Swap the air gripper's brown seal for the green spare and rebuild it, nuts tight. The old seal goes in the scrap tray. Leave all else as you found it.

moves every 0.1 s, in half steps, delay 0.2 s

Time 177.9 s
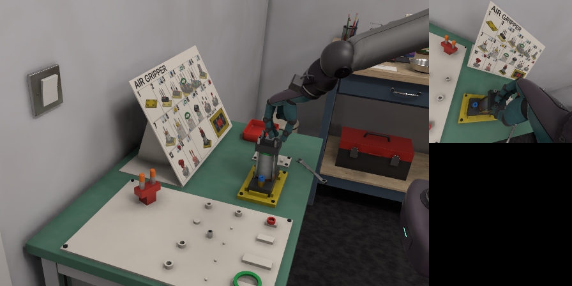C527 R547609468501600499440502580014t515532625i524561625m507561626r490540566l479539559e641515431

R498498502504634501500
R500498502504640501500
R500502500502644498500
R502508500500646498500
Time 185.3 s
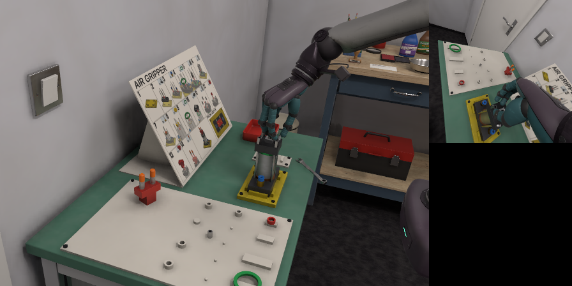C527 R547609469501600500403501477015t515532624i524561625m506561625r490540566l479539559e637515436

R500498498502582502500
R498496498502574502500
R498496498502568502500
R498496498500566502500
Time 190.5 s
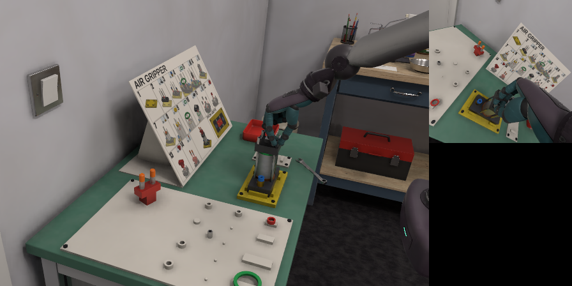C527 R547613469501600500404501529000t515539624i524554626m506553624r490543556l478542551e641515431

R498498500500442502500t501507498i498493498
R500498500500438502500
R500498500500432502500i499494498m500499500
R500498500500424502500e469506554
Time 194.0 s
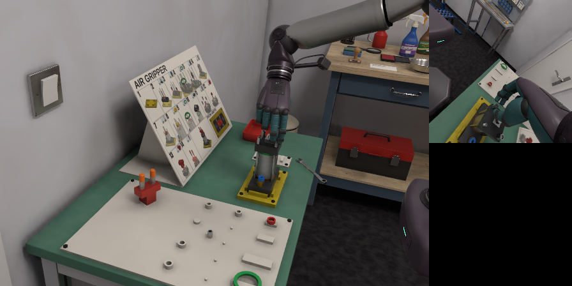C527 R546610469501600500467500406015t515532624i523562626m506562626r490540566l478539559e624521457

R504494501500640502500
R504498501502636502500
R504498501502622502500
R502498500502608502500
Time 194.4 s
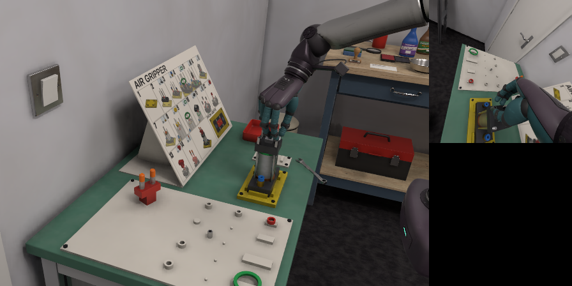C527 R546608469501600500412501453015t515532624i523562626m506562626r490540566l478539559e635515440

R502498498502594502500
R500498498502582502500
R500496498502574502500
R500496498502570502500
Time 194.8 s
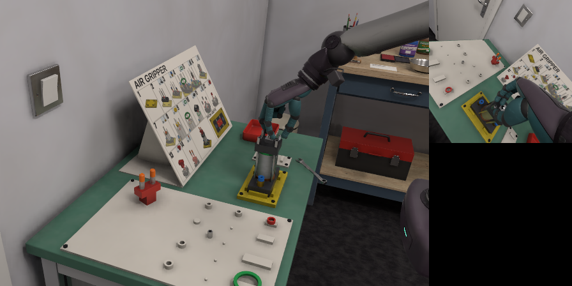C527 R547609469502600500401502510015t515532624i523562626m506562626r490540566l478539559e642515430

R500498498500568502500
R498498500500568502500
R498498502502568502500
R498496502502570502500
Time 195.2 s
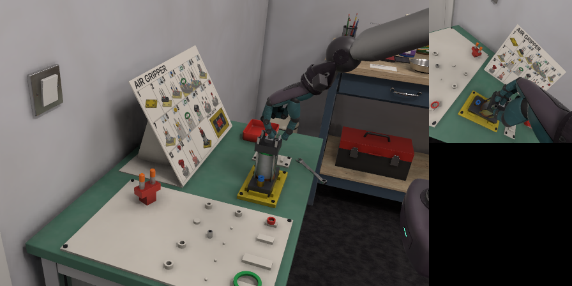C527 R547608468501600500412501547015t515532624i523562626m506562626r490540566l478539559e644515428

R500496502502578502500
R500496502502590502500
R499498504502606500500
R498496504504620501500
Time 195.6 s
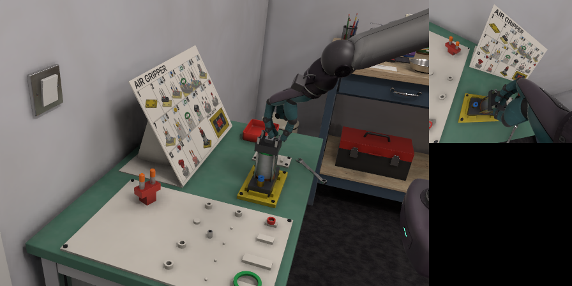C527 R547608468501600499437502577015t515532624i523562626m506562626r490540566l478539559e641515431

R498496504504632501500e393520583
R498498502504640501500
R500500502502644500500
R502508500502646498500
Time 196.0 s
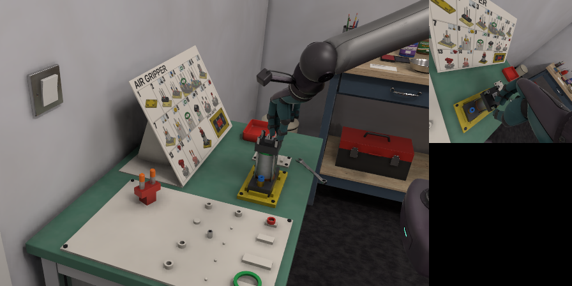C527 R546608468500600499496501600015t515532624i523562626m506562626r490540566l478539559e627517443

R504518501501642496500
R504526499501626496500e402550544
R504528499498604498500
R504520499498568498500
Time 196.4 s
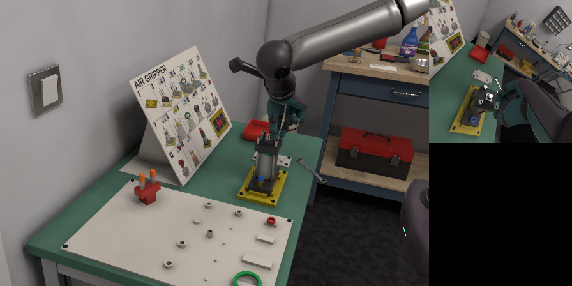C527 R546609469499600500568500573015t515532624i523562626m506562626r490540566l478539559e609524451

Rt500505500i500495500m500495500
hold
Rt500505500i500494500m500494500
Rt500505500i500499500m500494500
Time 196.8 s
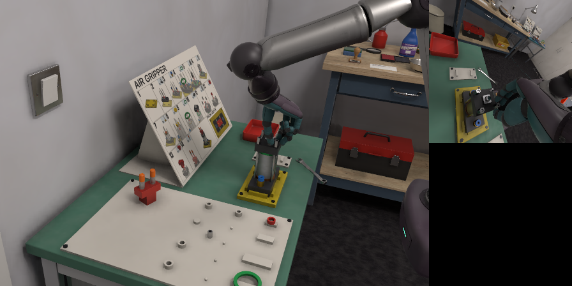C527 R546613468500600500590500544011t515534625i524559626m506559626r490540566l478539559e603527454

R502500500500500500500t500505500m500494500
Rt500502499i500497499m500499499
Rt501505498i499493498m500499498r500500499l501500499
Rt501507497i499492498m500498498r500500497l501501497
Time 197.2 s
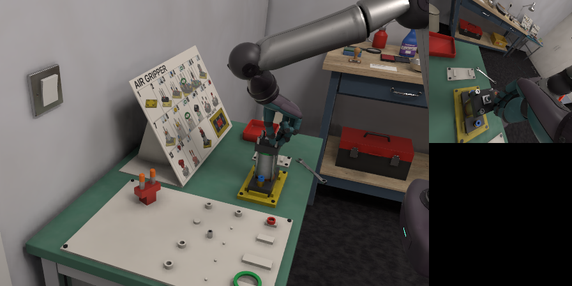C527 R546613468501600500590500543003t515538625i524558626m506553626r490540566l478539559e603527454

R502498500500490500500i499494498
R502498500500450500500t501508497i499494498r500500497
R502498500500406502500r500500497l500500498
R504498501500374502500l500500498e578458470
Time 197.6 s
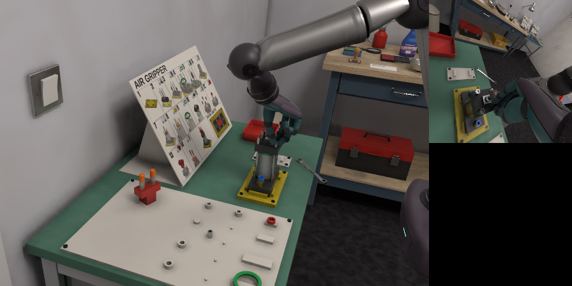C527 R546613468501600500589499546001t515539624i524556626m506553625r490540563l479540557e604527453

R504498501500360500500r500500497l500500498
R504498501500356500500t501508498i498494498m500497499r500501497l500501498
R502498500502356500500t501509497m500496498l500501498
R504498501502366500500t501511497i498493498r500501498l500501498
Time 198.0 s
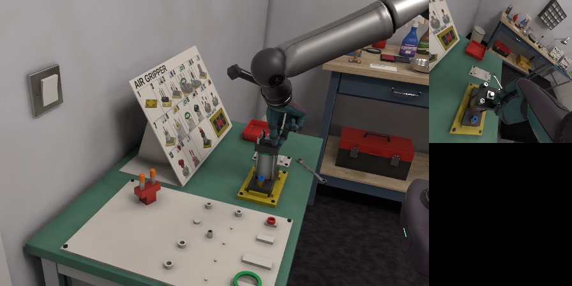C527 R546613468500600499542501591000t515539624i524555626m506553625r490540560l479540554e618520448

R504498499502378500500r500501498l500501498
R502498498502396500500t501511496
R500498498502412500500
R500498500502424502500r499501499
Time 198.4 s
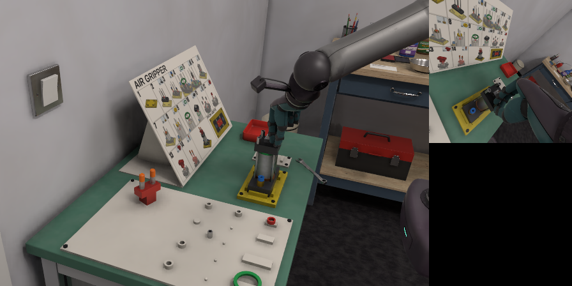C527 R547613469501600499472501596000t515539624i524555626m506553625r490541557l478541552e634515438

R500498500500432502500t501509497i499494498m500497499
R500498500500438502500t501508498i499495498m500498499
R498498500500442502500r500501500
R498498500500444502500t501509497i498494498m500497499
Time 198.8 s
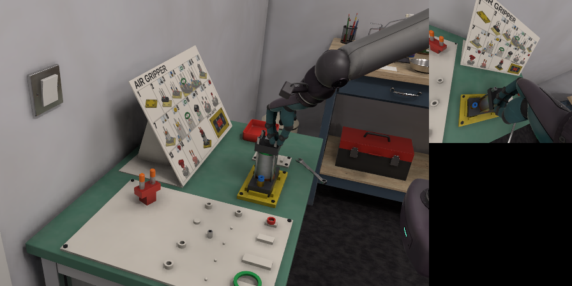C527 R547613469501600500435501576000t515539624i524555626m506553625r490542556l478542551e641515432

R498498500500444502500t501510496m500497498
R498498500500444500500t501511496i498493497
R498500500500446500500
R498498500500446502500
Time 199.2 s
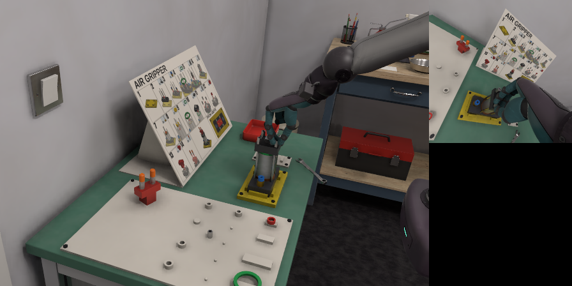C527 R547613469501600500415501552000t515539624i524555626m506553625r490543556l478542551e642515430

R498498498500444502500
R498498498500444502500t501507498i499495499m500498500
R496498498500442502500t501508497i499495498m500498499
R498498498498440502500t502510497i498494498m500497499
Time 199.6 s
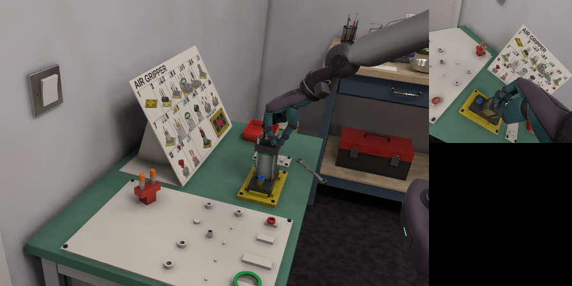C527 R547613469501600501403501525000t515539624i524555625m506553625r490543556l478542551e641515431

R498498498498438500500t502512496
R498498498498432500500
R498498498498424500500e475508567
R498498498498408500500
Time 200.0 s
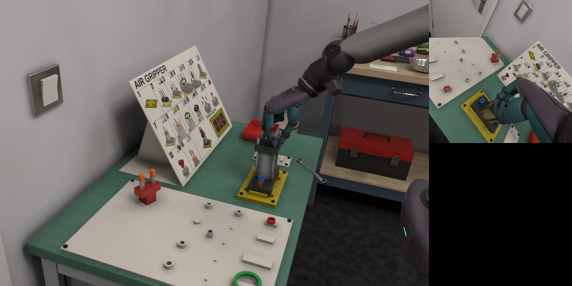C527 R547613469501600501400501493000t515538624i524554625m506553625r490543556l478542551e638515437

R498498498498392500500
R498498498498376500500
R500498498498364500500
R500498498496356499500
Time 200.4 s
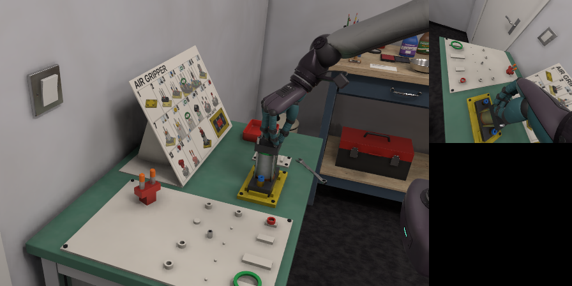C527 R546613469501600501416501446000t515538624i524554625m506552625r490543556l478542551e633518451

R500500498496362499500t501509497i499496498m500499499
R500500498498400498500t500502500i500499500m500499500
Rt500499500i500501500m500501500
R502498498500476498500t500497500i500503500m500504500
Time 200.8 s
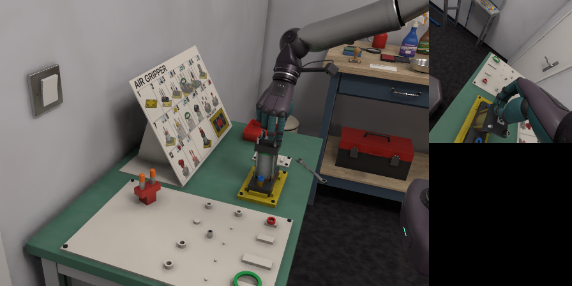C527 R546613469500600500476500403001t515537624i524554625m506552624r490543556l478542551e623525468

Rt499495499i500506499m500508500
Rt499495499i500506499m500509500r500498504l500498504
Ri500505500m500506501r500499504l500499503
Rt500499500i500502500r500498507l501498506
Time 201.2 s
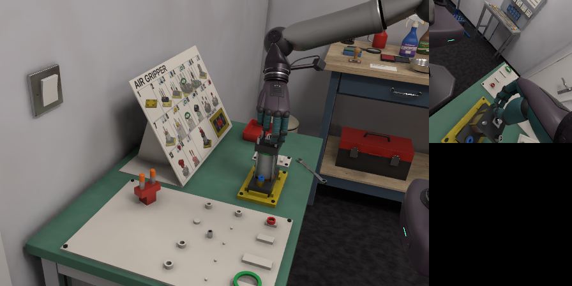C527 R546612469500600500492500400010t515533624i524559625m506557624r490543556l478542551e621527470

hold
Rt500501500i500499500r500499505l501499504
Rr500500502
Rr500500502l500500502
